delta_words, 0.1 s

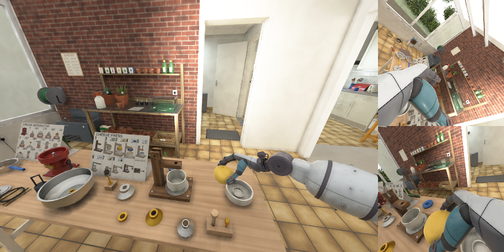R 187 482 501, -73 68 -9, -10 3 99, 93, tips 21 -1 153, 29 112 155, 5 112 154. L -563 -52 251, 43 12 90, 89 -20 -40, 119, tips 21 13 152, 30 -130 154, 6 -130 154. Base. Camera 674, 0 41 91, 100 0 0

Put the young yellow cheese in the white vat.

R left 38 up 3 away 12 cw 8 tipright 1 close 14t502526500i500484500m501491499 L right 0 tipaway 0
